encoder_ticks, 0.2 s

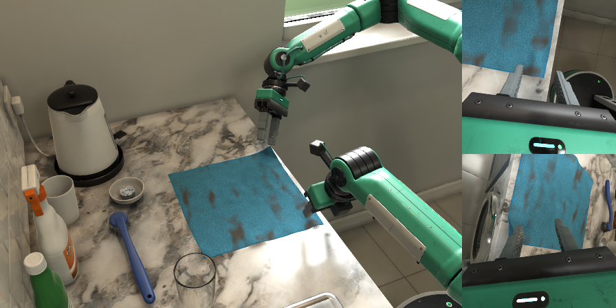R joints 43 91 -60 97 -46 48 -140, 529 -507 982, 41 59 -70, 67 31 67, 52. L joints 75 -3 -85 82 -103 68 -7, 520 -246 963, 0 -42 -91, -100 0 0, 52. Torso joints 681. Camera 963 336 1697, -28 -72 -63, -93 37 0
2539,3080,1362,3157,1520,2594,457,52,2903,2016,1076,2978,880,2823,1969,52,681

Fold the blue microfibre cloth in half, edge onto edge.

2550,3106,1379,3166,1531,2624,467,52,2922,2027,1092,2997,897,2842,1974,52,681
